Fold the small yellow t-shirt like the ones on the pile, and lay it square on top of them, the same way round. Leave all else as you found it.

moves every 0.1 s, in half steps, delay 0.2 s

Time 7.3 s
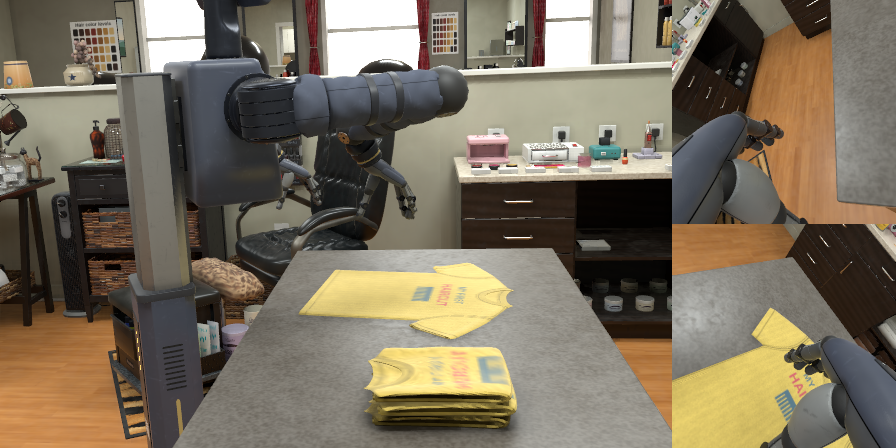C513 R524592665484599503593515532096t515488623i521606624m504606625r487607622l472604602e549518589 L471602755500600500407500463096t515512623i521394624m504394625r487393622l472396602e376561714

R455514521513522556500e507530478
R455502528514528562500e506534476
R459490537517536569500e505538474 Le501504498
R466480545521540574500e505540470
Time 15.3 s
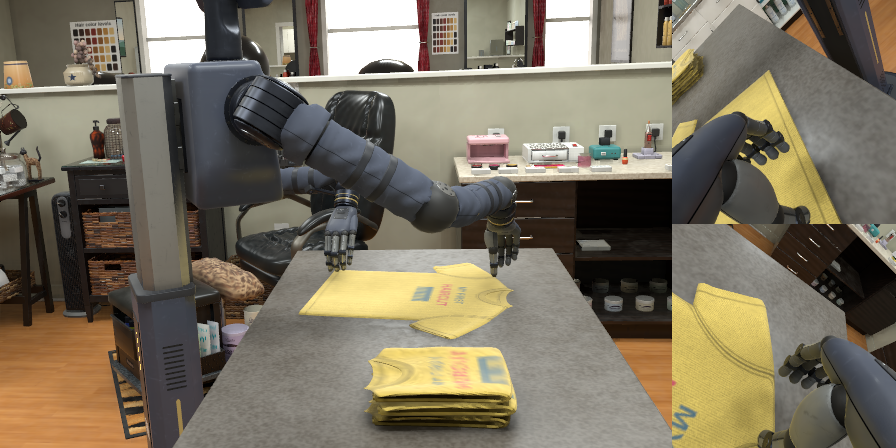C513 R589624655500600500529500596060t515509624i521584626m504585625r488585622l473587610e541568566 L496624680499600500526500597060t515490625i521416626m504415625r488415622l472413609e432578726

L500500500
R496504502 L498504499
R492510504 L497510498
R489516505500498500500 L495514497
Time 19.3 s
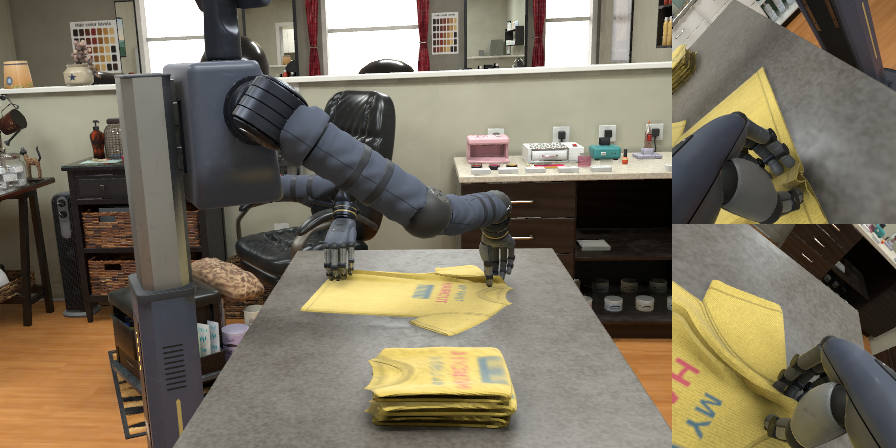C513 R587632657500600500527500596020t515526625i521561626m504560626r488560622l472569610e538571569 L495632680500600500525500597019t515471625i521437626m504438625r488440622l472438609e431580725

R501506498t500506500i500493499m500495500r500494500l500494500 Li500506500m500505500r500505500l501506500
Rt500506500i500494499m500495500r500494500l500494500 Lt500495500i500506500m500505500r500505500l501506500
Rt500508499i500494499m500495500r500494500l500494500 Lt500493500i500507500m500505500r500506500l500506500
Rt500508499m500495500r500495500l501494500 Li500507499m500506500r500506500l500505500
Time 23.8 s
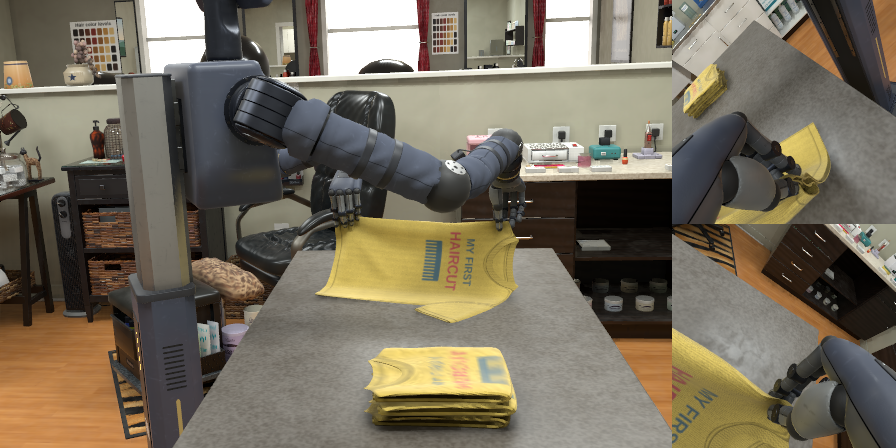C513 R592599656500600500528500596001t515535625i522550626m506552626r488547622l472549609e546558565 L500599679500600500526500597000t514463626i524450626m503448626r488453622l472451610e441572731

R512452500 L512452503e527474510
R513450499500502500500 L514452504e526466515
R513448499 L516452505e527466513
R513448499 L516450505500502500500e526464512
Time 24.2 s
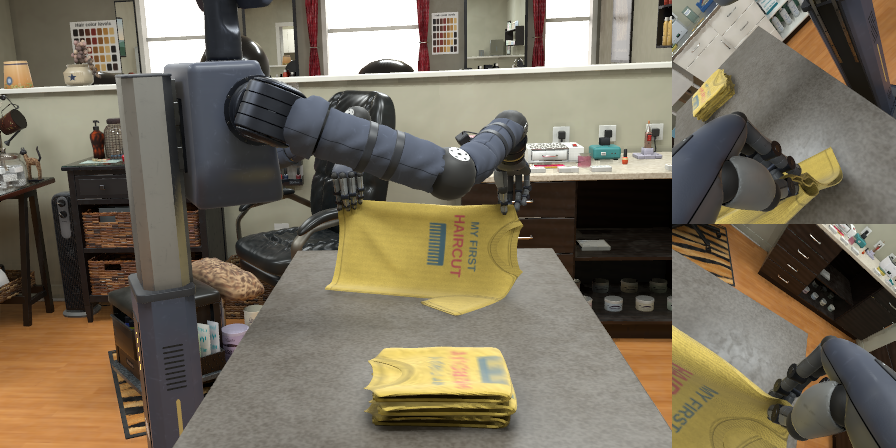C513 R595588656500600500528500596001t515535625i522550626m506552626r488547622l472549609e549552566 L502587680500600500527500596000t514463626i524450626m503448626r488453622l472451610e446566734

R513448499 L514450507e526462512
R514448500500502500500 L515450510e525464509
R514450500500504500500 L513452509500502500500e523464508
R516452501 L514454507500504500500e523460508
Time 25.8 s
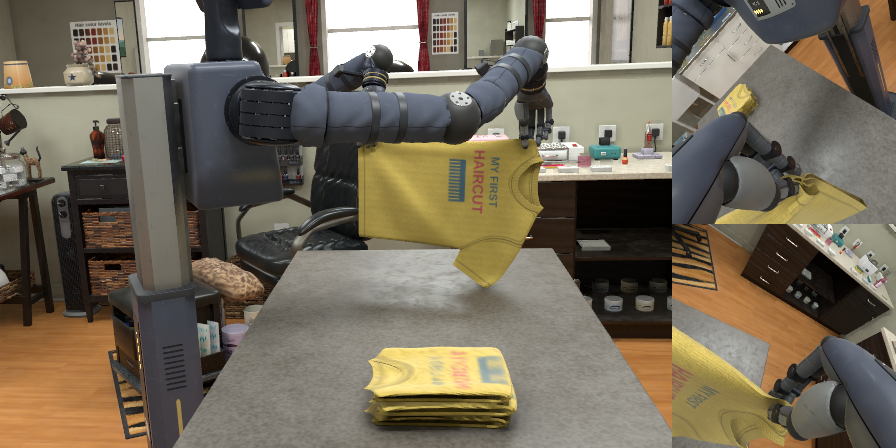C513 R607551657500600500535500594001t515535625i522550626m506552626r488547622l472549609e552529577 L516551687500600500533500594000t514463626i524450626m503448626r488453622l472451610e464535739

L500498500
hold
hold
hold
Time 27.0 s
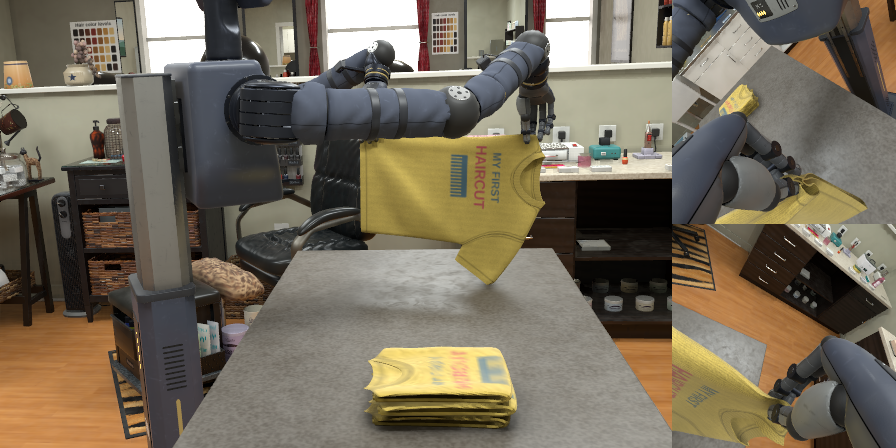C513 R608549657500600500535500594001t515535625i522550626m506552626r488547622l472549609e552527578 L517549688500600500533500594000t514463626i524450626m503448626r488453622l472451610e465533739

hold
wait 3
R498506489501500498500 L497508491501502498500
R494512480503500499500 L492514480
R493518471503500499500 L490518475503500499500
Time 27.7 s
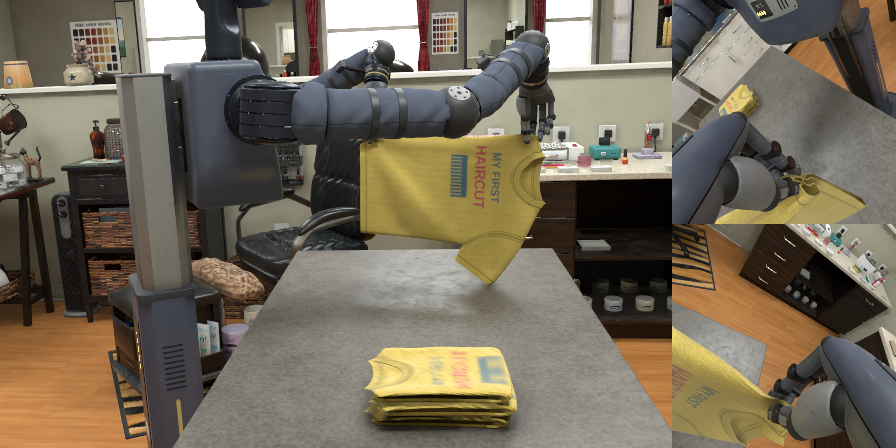C513 R608549657500600500535500594001t515535625i522550626m506552626r488547622l472549609e552527578 L517549688500600500533500594000t514463626i524450626m503448626r487453622l472451610e465533739

R490520472504500498500 L491518473506498499500
R490522472504500498500 L491520470
R491524470504500501500 L489522469504500498500
R490524467504500501500 L489524469504500498500
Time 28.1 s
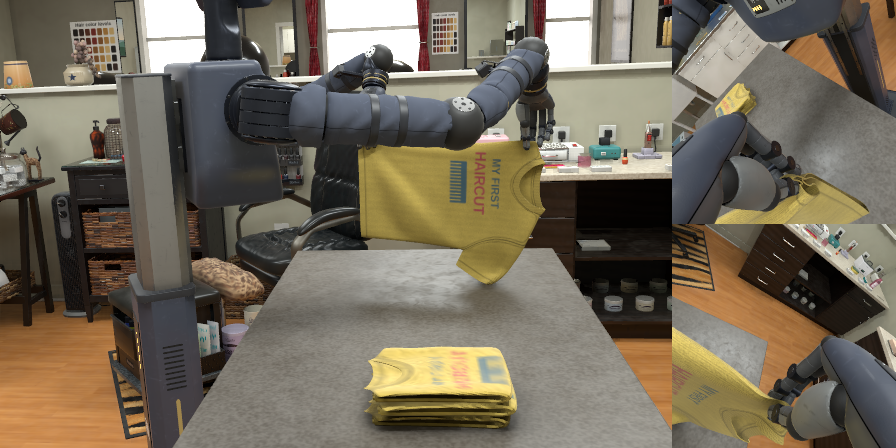C513 R606552653501600501535498594001t515535625i522550626m506552626r488547622l472549609e553532570 L516552684500600502534498594000t514463626i524450626m503448626r487453622l472451610e465535739

R487526465504500498500 L488526468504500498500
R488530463504500498500 L487528465504500498500
R488534463506500499500 L485532464504500498500
R486538462506500499500 L486534462506500499500
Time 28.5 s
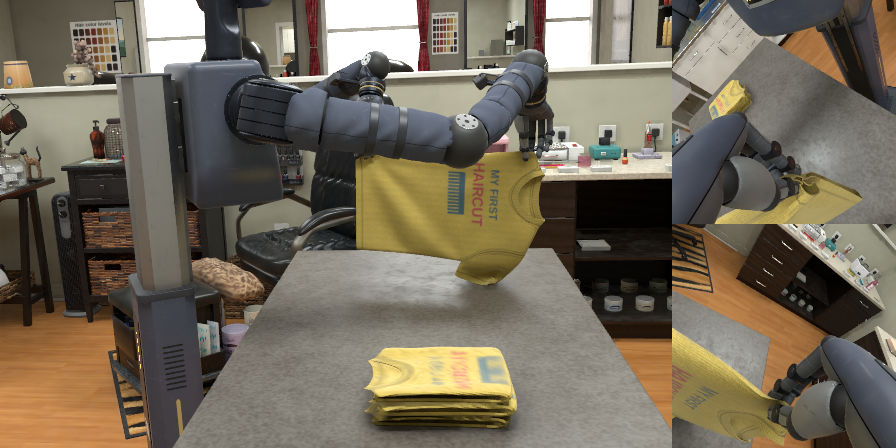C513 R604558646502600505535495593001t515535625i522550626m506552626r488547622l472549609e553539561 L513558677502600505534494594000t514463626i524450626m503448626r487453622l472451610e466537738

R485540461506500499500 L487536461506500499500
R486542460506500499500 L487540461504500498500
R487542458506500499500 L486542460504500498500e507514493
R485544457506500499500 L482546457506500499500
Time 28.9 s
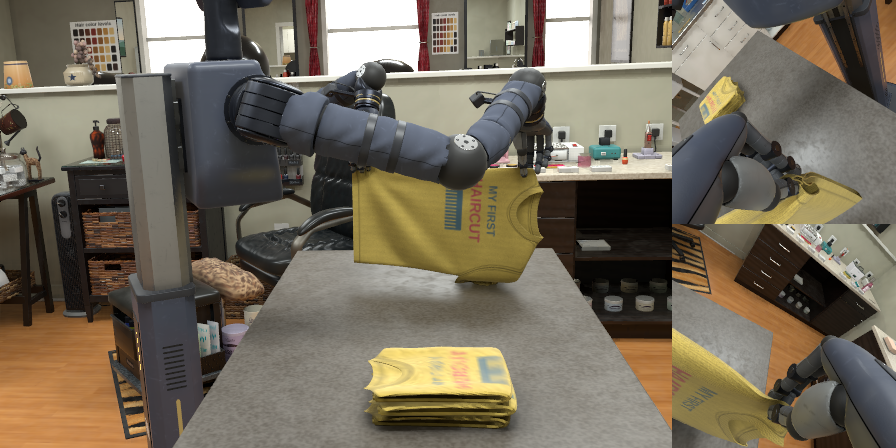C513 R601565639504600508535491593001t515535625i522550626m506552627r488547622l472549609e550547550 L511564670503600509534491594000t514463626i524450626m503448626r487453622l472451610e467541737

R485546457506500499500 L482548457507500497500
R485550454506500499500 L484550456505500496500
R485552454506500499500 L484548456504500498500
R485550457506500499500 L484548456506500499500
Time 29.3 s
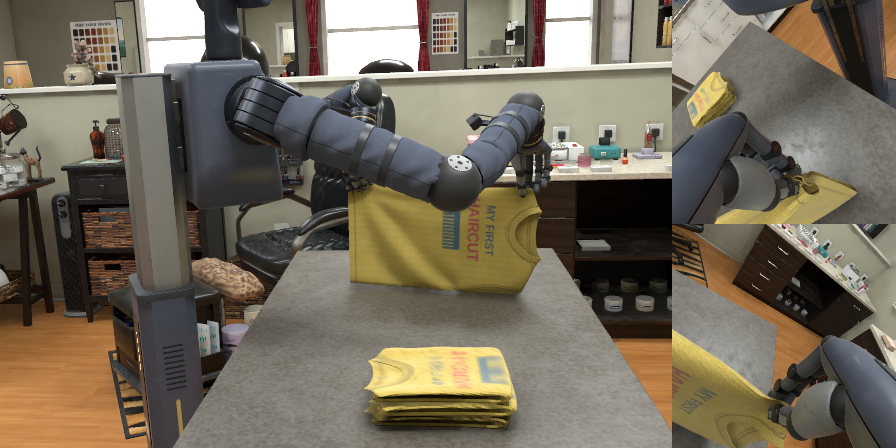C513 R598574630505599513535487593001t515535625i522550626m506552627r488547622l472549609e545554538 L508573661504599513533487593000t514463626i524450626m503448626r487453622l472451610e470545734

R487548458504500498500e471514450 L484548456506500499500
R487548458504500498500 L484546456505500496500
R484546456507500497500 L484546456505500496500
R482544455507500497500 L482546455507500497500
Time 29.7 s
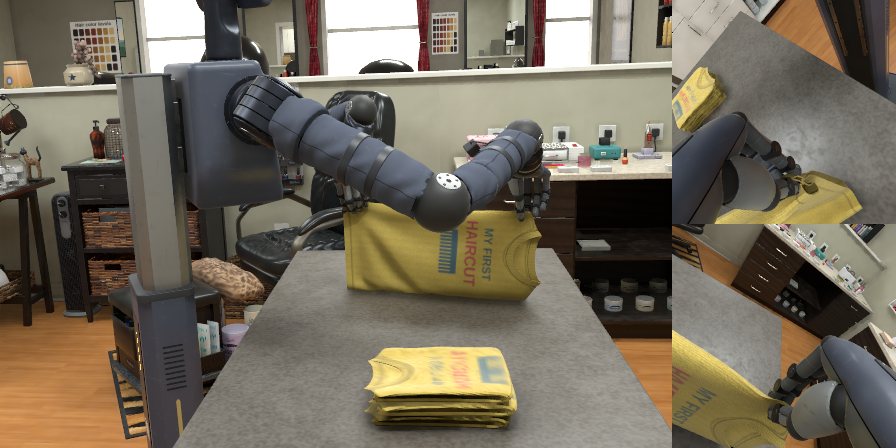C513 R595586620506598517535482592001t515535625i522550626m506552627r488547622l472549609e538558527 L504585651505598517533482593000t514463626i524450626m503449626r487453622l472451610e474550730

R484540456506500499500 L484542456506500499500
R490526472 L491526473
L498510492501500498500
hold
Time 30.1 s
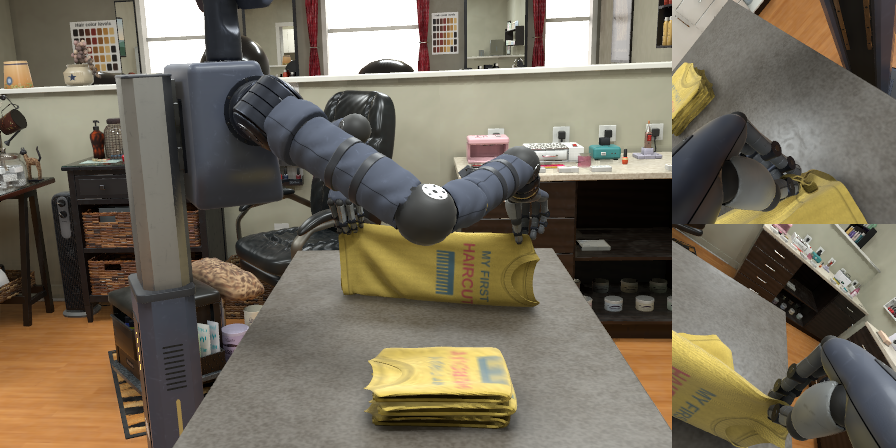C513 R592595611508597521535478591001t515535625i522550626m506552627r488547622l472549609e531561517 L501595642507597522533477592000t514463626i524450626m503449626r487453622l472451610e478556723

hold
hold
hold
hold
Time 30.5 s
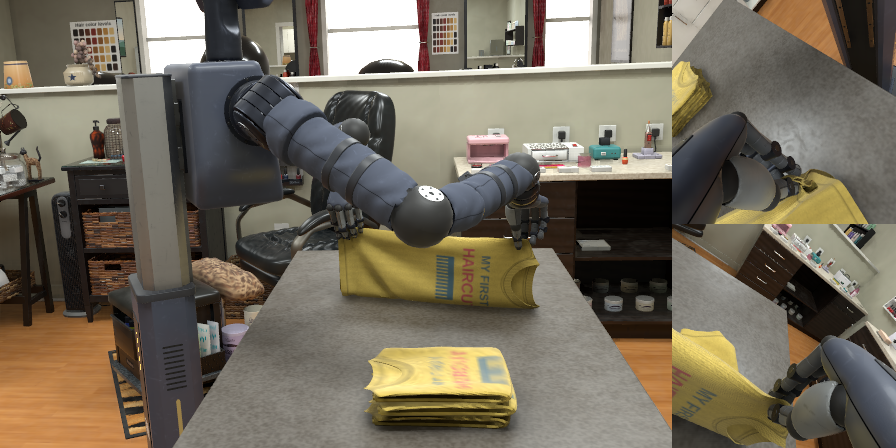C513 R591596610508597521535477591001t515535625i522550626m506552627r488547622l472549609e530561516 L501596641508597522533476592000t514463626i524450626m503449626r487453622l472451610e479557722

R500500500501500498500
hold
hold
hold
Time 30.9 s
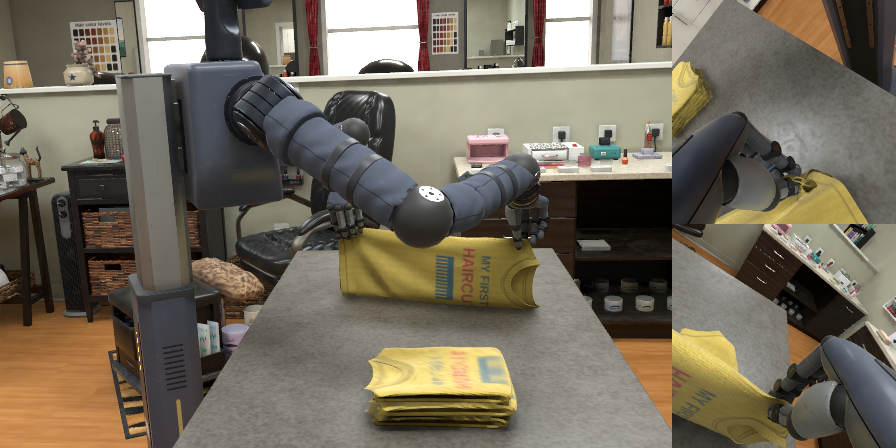C513 R591596609508597521535477591001t515535625i522550626m506552627r488547622l472549609e530561516 L501596640508597522533477592000t514463626i524450626m503449626r487453622l472451610e479557722

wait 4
R500498500
hold
R499500494 L499500494
R497504483503500499500 L495504485
R496508473 L493510474503500499500
R494510465503498499500 L493512464504500498500
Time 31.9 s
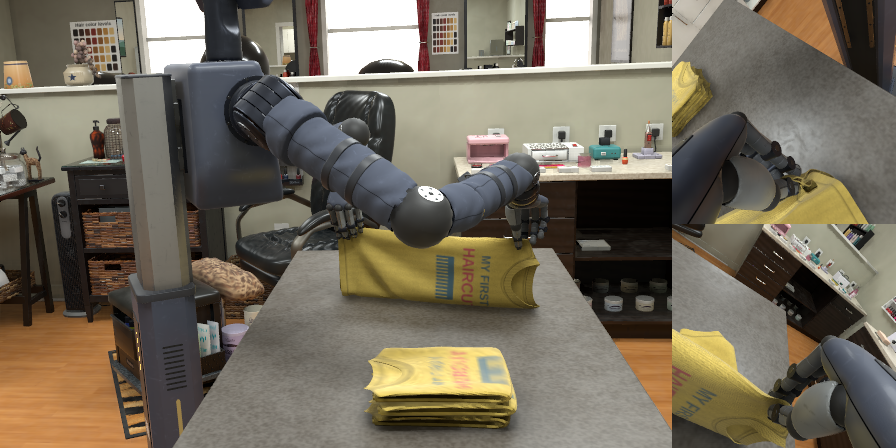C513 R591596609509597522535477591001t515535625i522550626m506552627r488547622l472549609e530561516 L501596640508597522533477592000t514463626i524450626m503449626r487453622l472451610e479557722

R494510462506498499500 L491512458504500498500
R491512458506500499500 L491512458506500499500
R491512458504500498500 L491512458506500499500
R492512457504500498500 L491510456504500498500
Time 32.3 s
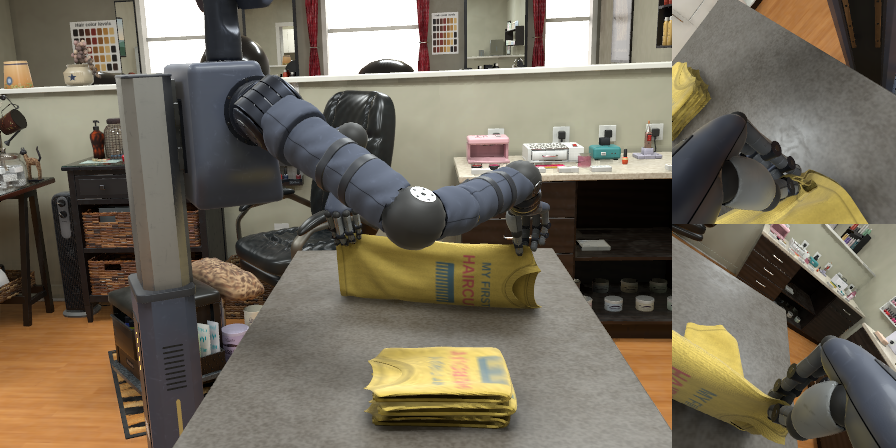C513 R590598603509597524534474590001t515536625i522550626m506552627r488547622l472549609e526560511 L499599633509597524532474591000t514463626i524450626m503449626r487453622l472451610e483559717

R492512457506500499500 L492510454504500498500
R492514457506500499500 L491510456504500498500
R492512457504500498500 L491510458504500498500
R492510461504500498500 L492510461504500498500
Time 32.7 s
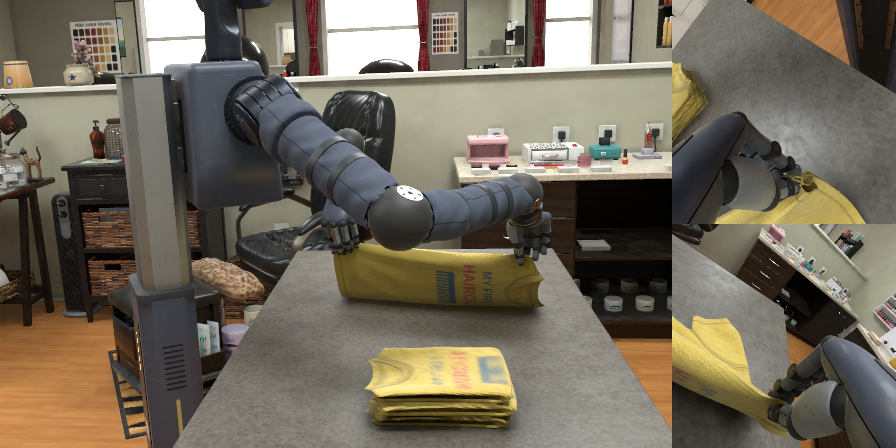C513 R589601595510596527534471590001t515536625i522550626m506552627r488547622l472549609e520558504 L498601625509596527532471590000t513463626i524450626m503449626r487453622l472451610e489562707

R493508464504500498500 L491508466504500498500
R495508468503500499500 L492506468504500498500
R496506476503500499500 L494504477
L498502489
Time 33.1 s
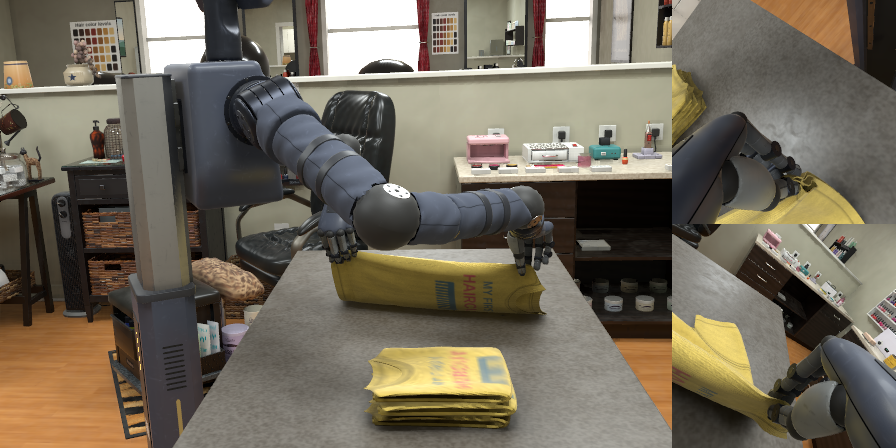C513 R587603585512594531533467588001t515536625i522550626m506553627r488547622l472549609e515556499 L496603616511594531532467589000t513463626i524450625m503449626r487453622l472451610e493563699

R499500497
hold
hold
hold
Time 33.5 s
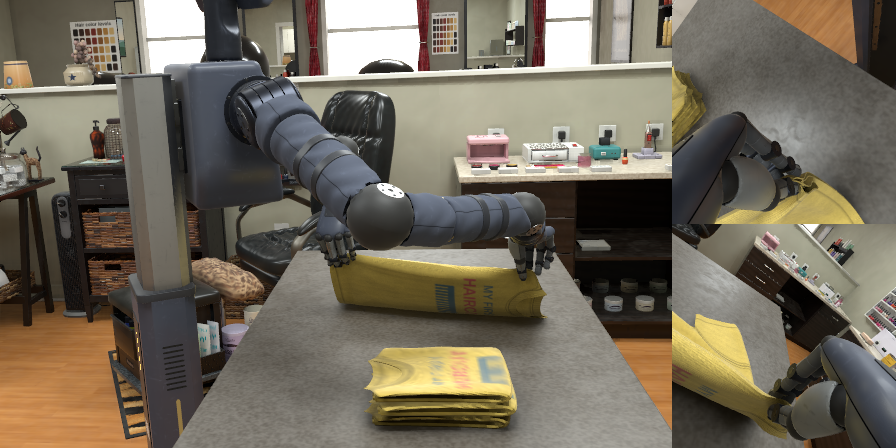C513 R586604582512594532533466588001t515536625i522550626m506553627r488547622l472549609e513556497 L495604613511594532531466589000t513463626i524450625m503449626r487453622l472451610e495564695

hold
R497510493 L498510492
R495518485503500499500 L497518483503500499500
R494526480 L495524478
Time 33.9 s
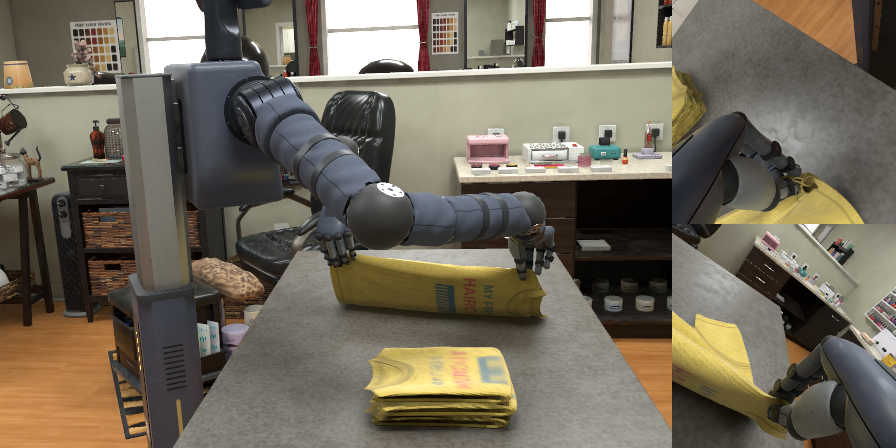C513 R586604582512594532533466588001t515536625i522550626m506553627r488547622l472549609e513556497 L495604613511594532532466589000t513463626i524450625m503449626r487453622l472451610e495564695

R494528480503500499500 L496524476504500498500
R494530480503500499500e488506497 L494528477
R494532480503500499500 L494530480503500499500
R493534478503500499500 L492534480503500499500
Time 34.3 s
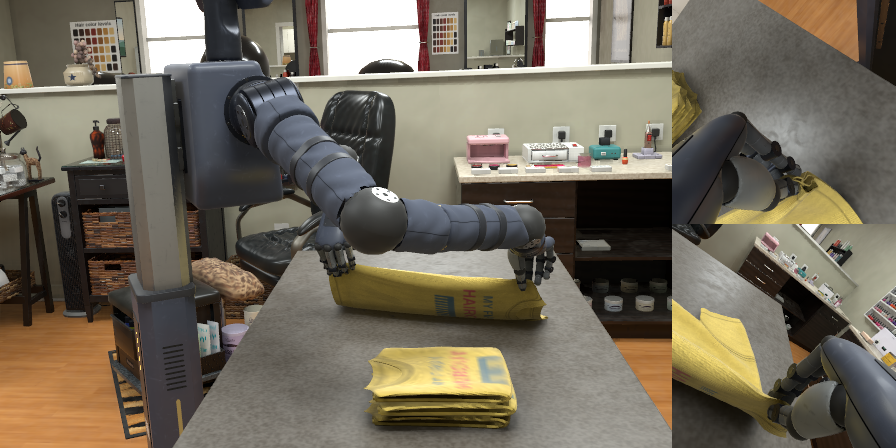C513 R585609578513593533533464587001t515536625i522550626m506553627r488547622l472549609e510558497 L495608609512593534531464588000t513463626i524450625m503449626r487453622l472451610e495566691

R490534479504500498500 L493536478504500498500
R491532477 L493534478
R493534478503500499500 L493534481502500497500e488524478
R495534482503500499500 L494532484504500498500e478536476
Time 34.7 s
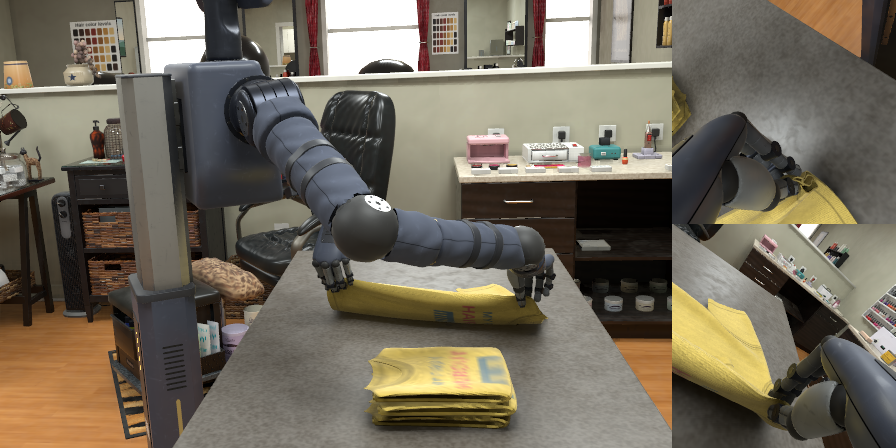C513 R584615575513593536533462587001t515536625i522550626m506553627r488547622l472549609e507560496 L494614605512593536531462587000t513463626i524450625m503449626r488453622l472451610e495569685

R495532485503500499500 L495532485e470544476
R497530486 L497530486e469542477
R497528486503500499500 L497528486501500498500e469540477
R498524489 L496526488504500498500e473532480
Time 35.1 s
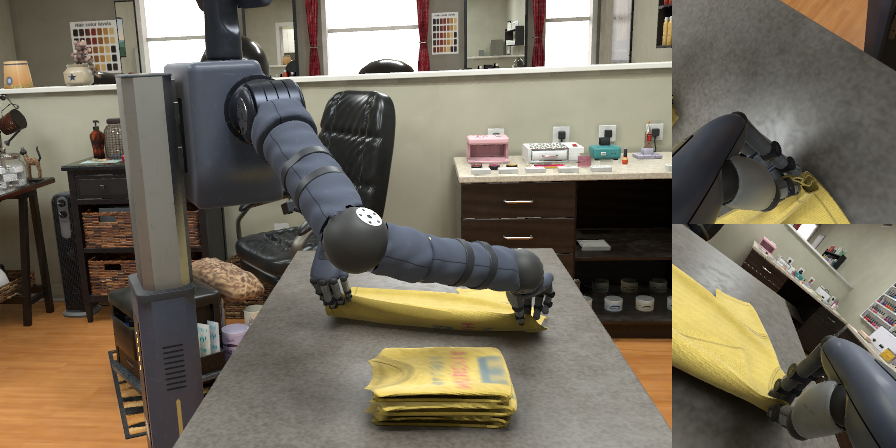C513 R583623570514592538532460586001t515536625i522550626m506553627r488547622l472549609e504565497 L492622601513591538531459586000t513463626i524450625m503449626r488453622l472451610e491576680

R497520491501500498500 L497524491e479522484
R499512494501500498500 L499514494e488510492
hold
hold
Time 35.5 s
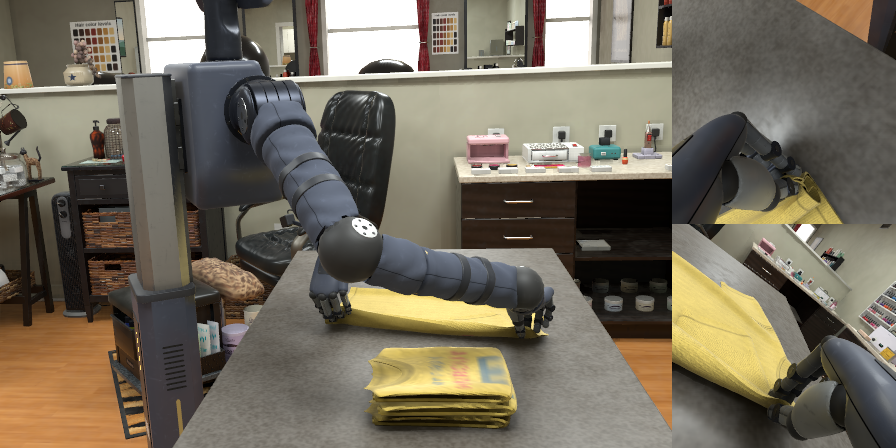C513 R582628567515591539532458585001t515536625i522550626m506553627r488547622l472549609e502568499 L492628598514591540530458585000t513463626i524450625m503449626r488453622l472451610e486583676

hold
hold
R500496500 L500498500t505466485e496506499
R500494500t502521491i498492496m499496496r499507501l498506501 L500496500t504478491i497508497m502502498r499493501l499495500e491512496
R500494500t501500498i499510501m498510499r499521502l498516502 L498494499t502500497i498491500m501488499r499484501l498483501e487514494
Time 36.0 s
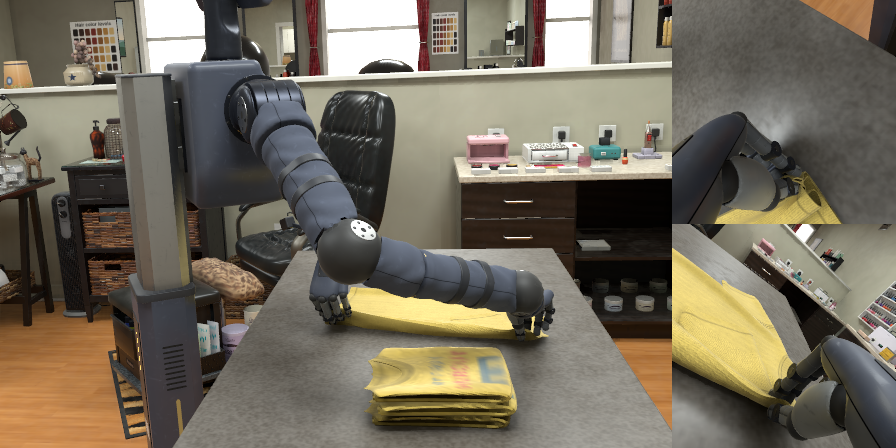C513 R582629567515591539532458585001t515536625i522550626m506553627r488547622l472549609e502569499 L492629598514591540530458585000t513463626i524450625m503449626r488453622l472451610e485583676

R498494499t500485500i500521500m499519499r500522501l500522501 L497494498t502516499i499476501m501479501r499477500l499476500e488512492
R498490496t500481500i499520499m499516499r501517498 L496490495t502520500i499478499m500484500r501484499l501483500e494506491
R496484492i500515499m500512500r501510498 L496484492t501517501i498484499m500489500l501492499
R494474487t500494500i500506500m500505500r500505499l502506499 L494474487497500501500t500506500i499495499r501494499l501495499
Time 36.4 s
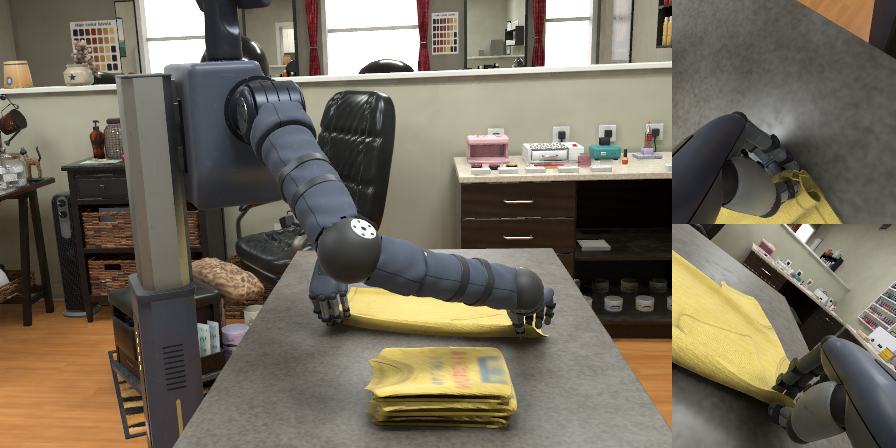C513 R582628567515591539532458585013t515534624i521560626m504563626r487565624l470564611e502568499 L492628598514591540530458585012t514465624i522440626m504437625r486437623l471435610e483585675

R494468484496500502500t500499500i500501500m500502500l501505499 L494466484496500502500m500498500
R496462488491500503500 L494460487493500503500i500501500r500497500e517486497
R498456492488500504500 L497456493488500504500e516484508
R502454501485500505500 L502456504485500505500e507488522
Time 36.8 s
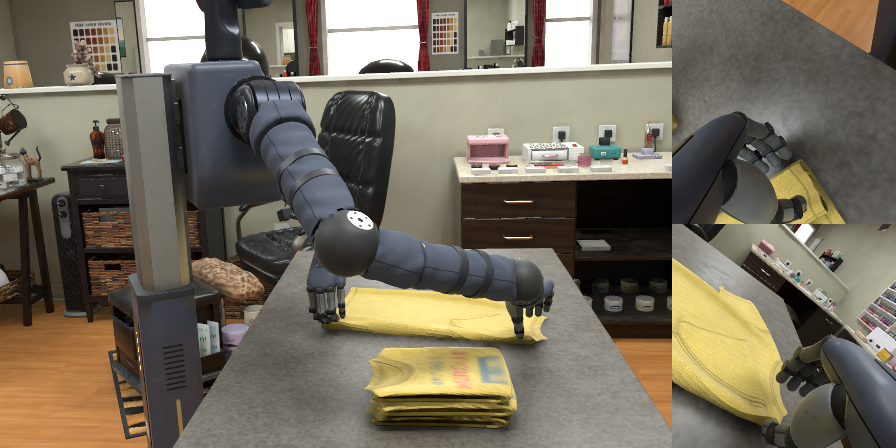C513 R581623564514591538532459585040t515519624i521574625m504574625r487574622l472575609e501564495 L491623595513591538531459586040t515481624i521425625m504426625r488426621l472425609e483585672

R504456512484500506500 L506458513484500506500e507488533
R508460524483500508500 L509464523481500507500e502488544
R511468531484500506500 L512472529484500506500
R507480522491500503500 L507484522491500503500
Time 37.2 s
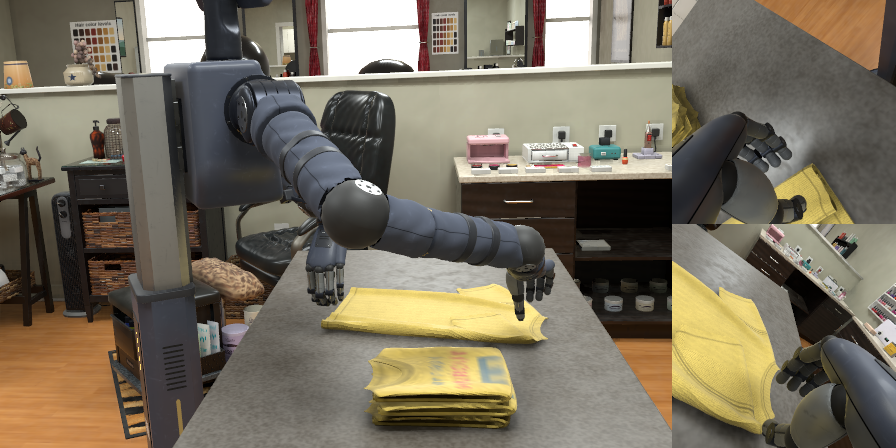C513 R581614564511595529534469589039t515520624i521574625m504574625r487574622l472577609e505552491 L491614595510595529532469590039t515481624i521426625m504426625r488425622l472424609e486582676

R502494508496500502500 L502494508
hold
hold
R501500517r500498500l500498500 L504500512499500502500t500499500r500502500l500502500
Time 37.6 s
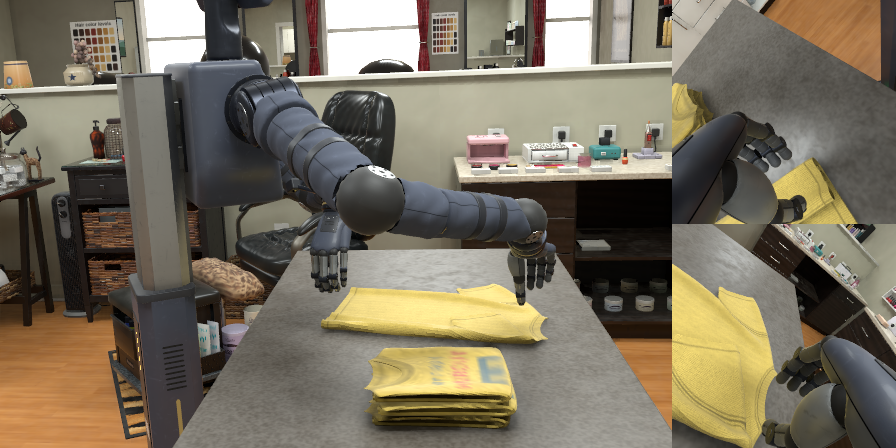C513 R583610568508597521535478591039t515520624i521574625m504574625r487574622l472577609e510549492 L492610599508597521533477592039t515481624i521426625m504426625r488425622l472424609e485581683

R501500539497498501500t501505500i500498500m500499500 L509500527496500502500t500494500i500502500m500502500
R503498554494498501500t500502500m500498500 L511500538t500498500
R502498559494498501500t501506500i500497500 L510500543496498502500t500494499i500503500
R501500560t500499500i500501500m500501500 L510500543494498501500t500501500i500501500
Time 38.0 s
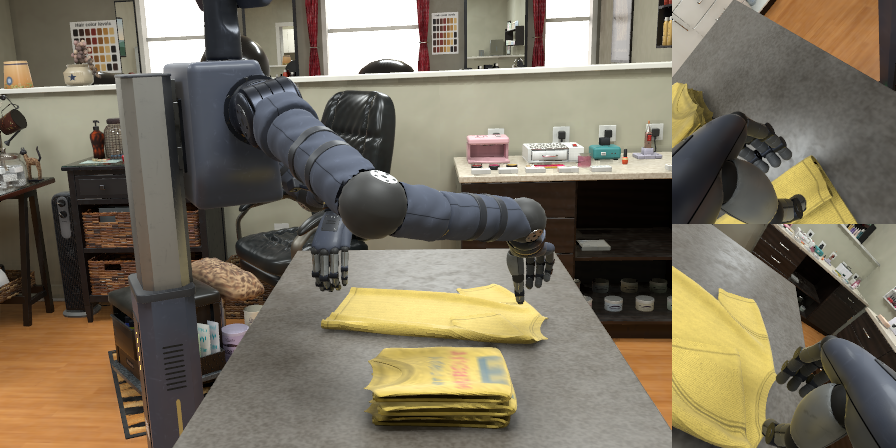C513 R583610571507598520534478591038t515521624i521573625m504574625r487573622l472575609e511551494 L493610601507598520533479592037t515479624i521427625m504427625r488427622l472426609e484581686

R500500562497498501500i500501500m500499500 L511502541494498501500
R501500568494498501500m500499500 L515502543494498501500i500499500
R501500572493498503500i500499500m500499500 L515504546496500502500
R501500575493498503500 L516504549496500502500
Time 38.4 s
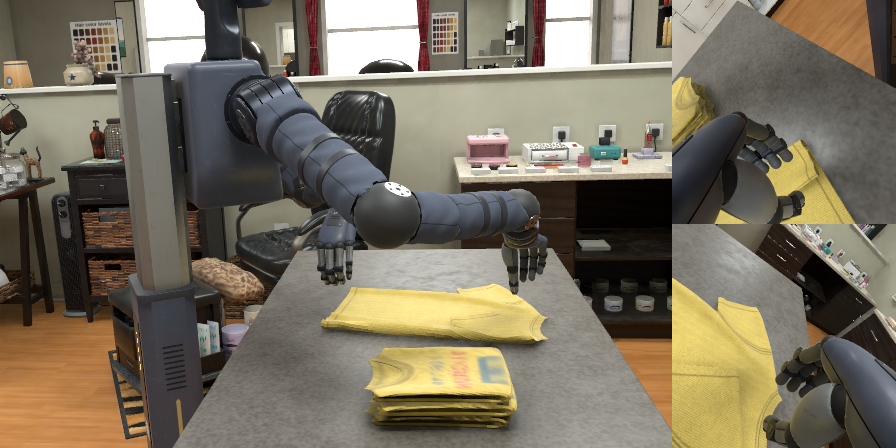C513 R583610584506598517533482592035t515523624i521572625m504573625r487572622l472575609e516557500 L495610610506598517532482593033t515477624i521429625m504428625r488427622l472426609e480581695

R504498574494498501500 L516504549493498503500
R503498576494498501500 L516502549493498503500
R501500579494498501500 L515502546494498501500
R501502579494498501500 L517504547494498501500
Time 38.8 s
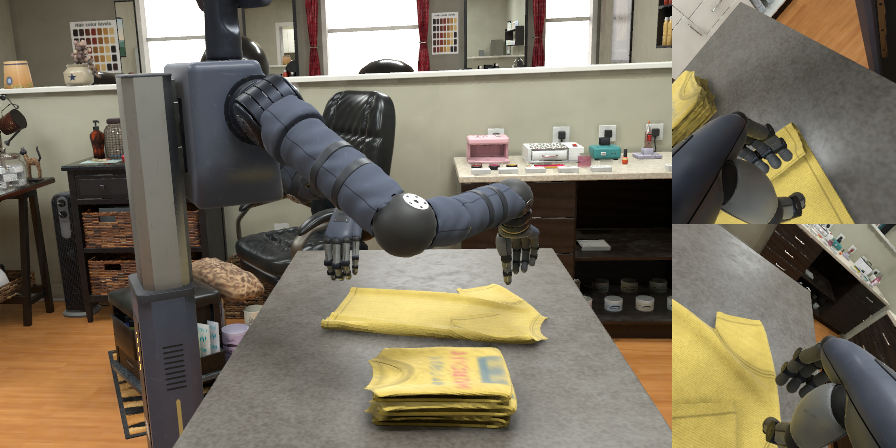C513 R583610598504599513532486594035t515522624i521571625m504572625r487572622l472575609e524563511 L498611618504599514532486594035t515478624i521428625m504428625r488427622l472426609e476579704

R502502578494498501500 L515506546494498501500
R502506573494498501500e530510563 L516508544494498501500
R501510572494496501500e529508562 L513514542496498502500
R503518569494496501500 L513518542496498502500
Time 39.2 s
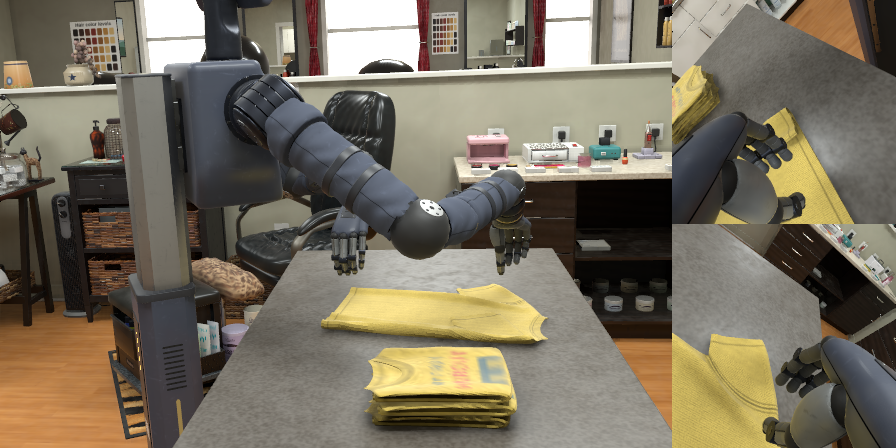C513 R584610616502600508531491595035t515522624i521571625m504572625r487572622l472575609e531568525 L502611629503600508530491595035t515478624i521428625m504428625r488427622l472426609e470577712

R502524566 L511522538496498502500
R503528562496500499500 L512524537494498501500
R500530558496498499500 L513526535494498501500
R500530555497498501500 L512528532496498502500
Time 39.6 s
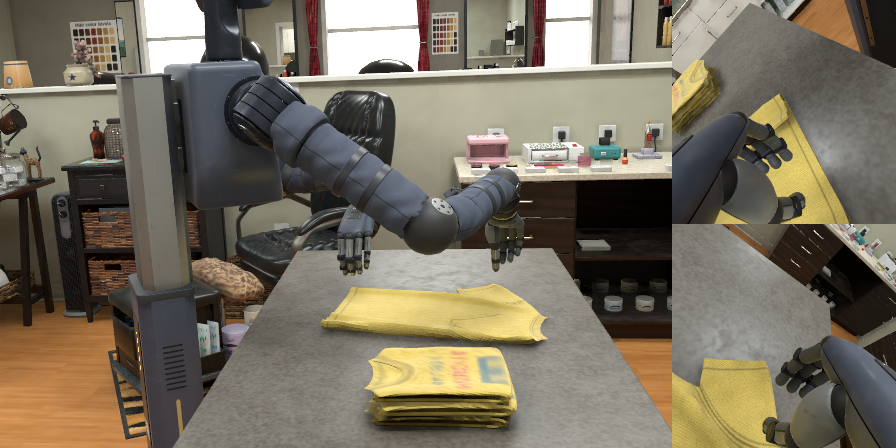C513 R584614631501600505529495596035t515522624i521571625m504572625r487572622l472575609e536570539 L505615638501600505529495596035t515478624i521428625m504428625r488427622l472426609e465576718

R499532552497498501500 L509530530496498502500
R501528546496498499500 L510528525
R501524539 L509522523497500501500
R499514523497500501500 L506512513
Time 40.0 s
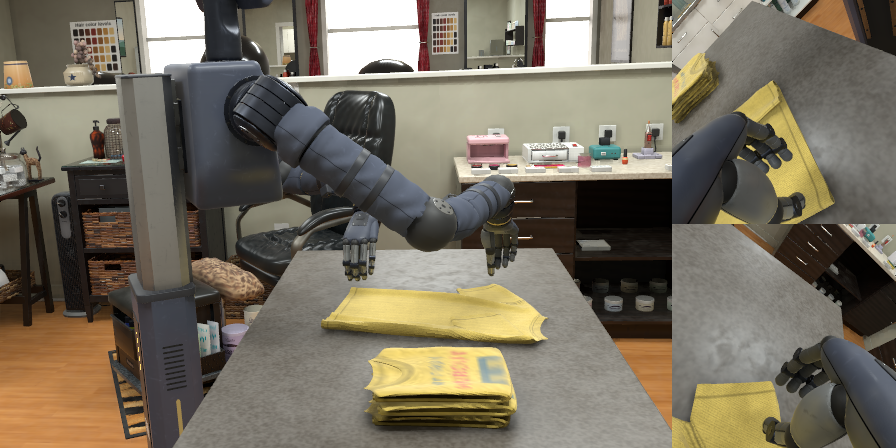C513 R584620641500600502528498596035t515522624i521571625m504572625r487572622l472575609e537572551 L507620644500600502528498596035t515478624i521428625m504428625r488427622l472426609e460576720

hold
R501500498
L499500497
hold
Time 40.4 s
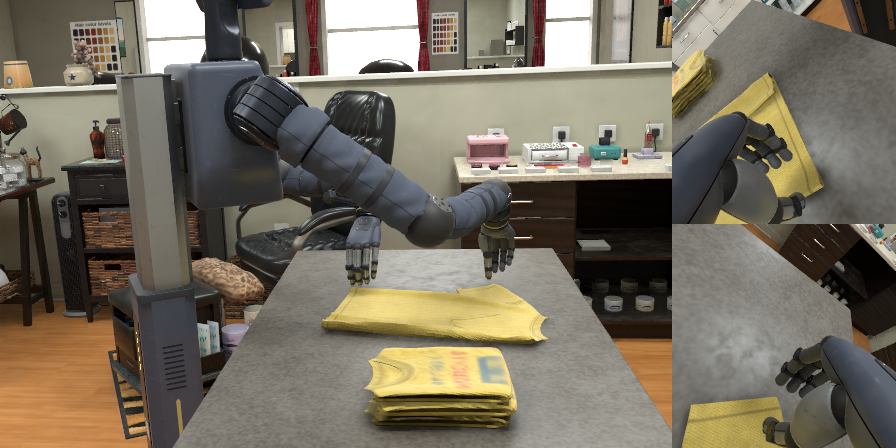C513 R584624648500600499527501596035t515522624i521571625m504572625r487572622l472575609e538572558 L508624648500600500528500596035t515478624i521428625m504428625r488427622l472426609e459576721

hold
R498506499 L499506502
R498514496 L499514502497500501500
R497518493 L498518503
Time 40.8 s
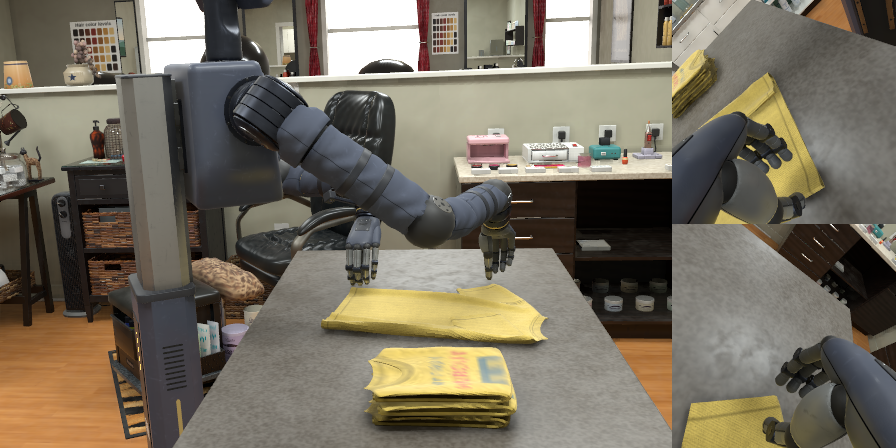C513 R585624648500600499527501596035t515522624i521571625m504572625r487572622l472575609e538573558 L508624648500600500527500596035t515478624i521428625m504428625r488427622l472426609e459576721

R498518492 L498518503494500501500
R497520493 L498518503494500501500
R498518496 L498518503494500501500
R499516497 L499518502
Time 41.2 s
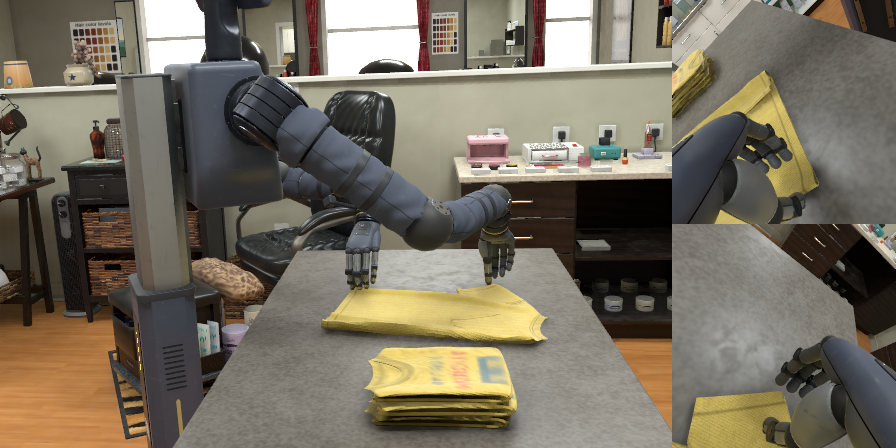C513 R584627647500600499527501596035t515522624i521571625m504572625r487572622l472575609e537574557 L508627648499600498527503596035t515478624i521428625m504428625r488427622l472426609e458577721

R501512498 L499516502
R500510500 L500512500
R501508503 L500508500
R501506503 L500508500
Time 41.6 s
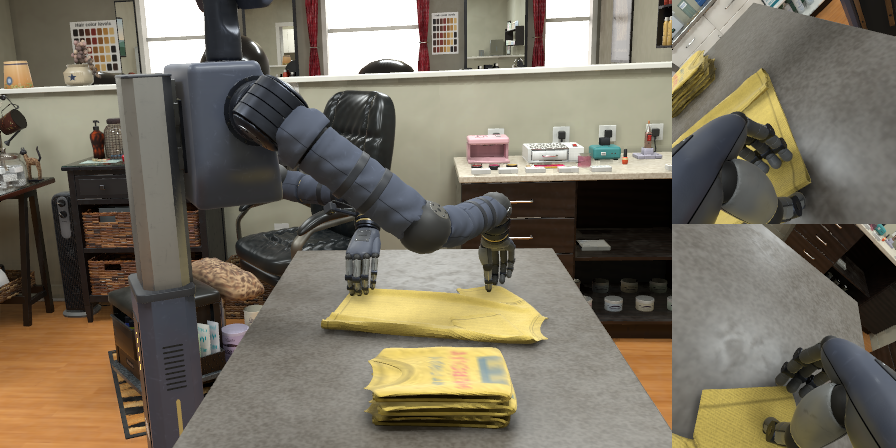C513 R584631646500600499527501596035t515522624i521571625m504572625r487572622l472575609e536575557 L508631649498600495527505596035t515478624i521428625m504428625r488427622l472426609e456579720

R500506500
hold
Rt500501500 Lt499501500
Rm500501501
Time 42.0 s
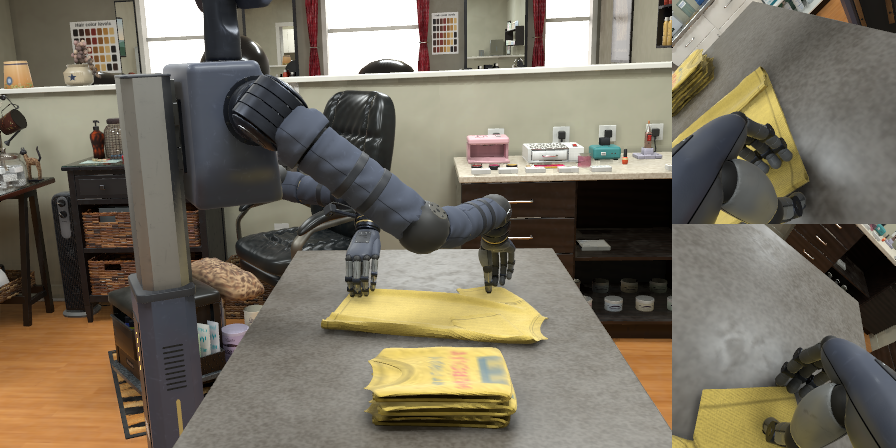C513 R584632646500600500527500596035t515521624i521571625m504571625r487572622l472575609e535575558 L508632649499600495527505596035t516478624i521428625m504428625r488427622l472426609e456579720

Rt500501501 L499508502
Rt500504500i500497500m500497500r500495500l500496500 Lt499497500i500504500m500504500r500504500l500505500
Rt500505500i500496500m500496500l500495500 Lt500496500i500505500m500505500r500505500
Rt500506500i500496500m500495500r500495500l500495500 L500508500m500505500r500505500l500505500
Rt500505500i500496500m500496500r500495500l501495500 Lt500496500i500505500m500505500r500505500l500505500
Rt500505500i500496500m500496500r500495500l501495500 Lt500496500i500505500m500505500r500505500l500505500
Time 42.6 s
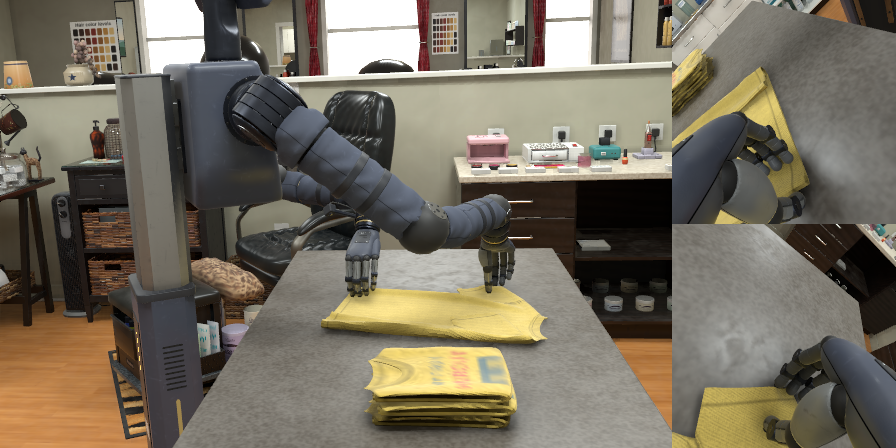C513 R584632646500600500527500596029t515524624i521568625m504568625r487568622l472571609e535575558 L508632649499600496527504596030t515477624i521432625m504432625r488432622l472430609e456579720

Rt500506499i500496500m500496500r500494500l500495500 Lt500495500i500505500m500505500r500505500l501505500
Ri500496500m500496500r500494500l500495500 Li500505500m500506500r500505500l501505500
Rt500505500i500495500m500496500r500494500l500495500 Lt500494500i500505500m500506500r500505500l500505500
Ri500495500m500496500r500494500l500495500 Lt500493500i500505500m500506500r500505500l500505500
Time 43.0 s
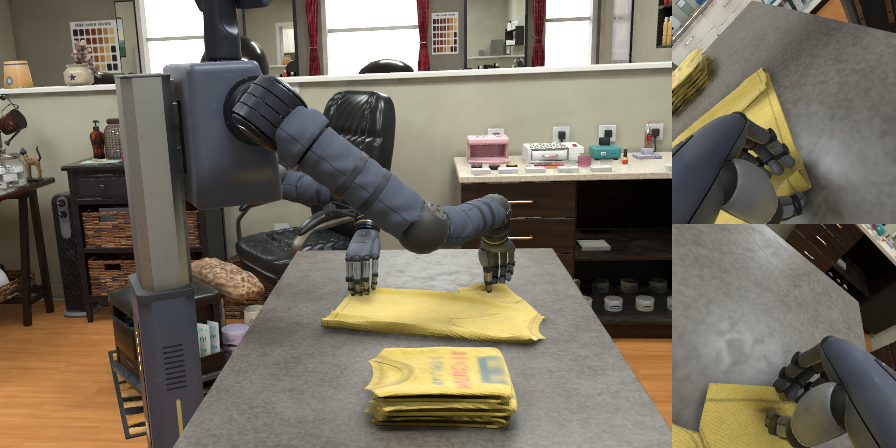C513 R584632646500600499527500596019t515529624i521563625m504563625r487561622l472564609e535575558 L508632649499600496527504596024t515477625i521437625m504438626r488438622l472437609e456579720

Rt500504500i500495500m500496501r500494500l500495500 Lt499492500i500505500m500506500r500505500l500505500
Rt501506500i500495500m500496501r500494500l500495500 Lt499490499i500506500m500506500r500505500l500505500
Rt501506500i500495500m500495500r500494500l500495500 Lt499489499i500506500m500506500r500505500l500505500
Rt501506500i500495500m500495500r500494500l500495500 Lt500489499i500506500m500506500r500505500l500505500
